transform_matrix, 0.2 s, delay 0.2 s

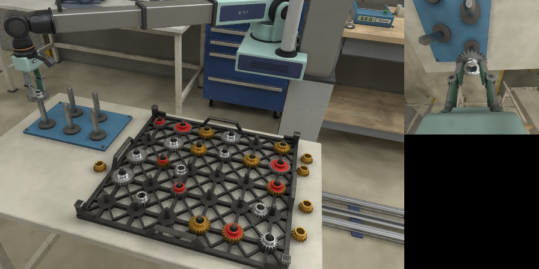R 758 681 162, 0 0 -100, 0 100 0, 33. Base. Camera -51 1482 736, 20 -77 -60, -96 -28 4
matrix: -1.000 0.000 -0.001 0.758 0.000 1.000 0.000 0.681 0.001 0.000 -1.000 0.162; gripper: 0.033
base: 0.000 0.000 0.000

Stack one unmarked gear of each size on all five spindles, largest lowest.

matrix: -1.000 0.000 0.000 0.759 0.000 1.000 0.000 0.680 0.000 0.000 -1.000 0.130; gripper: 0.016
